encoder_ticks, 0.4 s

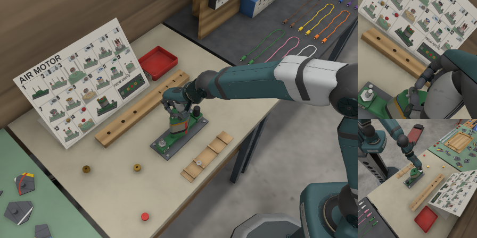R joints 40 22 107 16 9, 513 -351 154, 5 8 -100, 68 -73 -3, 4, tips 18 32 107, 18 58 109, 7 44 64. Torso joints 630. Base. Camera 514 238 964, -2 -58 -82, -100 3 0
2500,2295,3262,2227,2151,4,18,32,107,18,58,109,7,44,64,630,0,0,2048

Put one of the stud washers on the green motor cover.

2501,2298,3262,2225,2150,0,18,36,105,19,54,106,7,44,64,630,0,0,2048
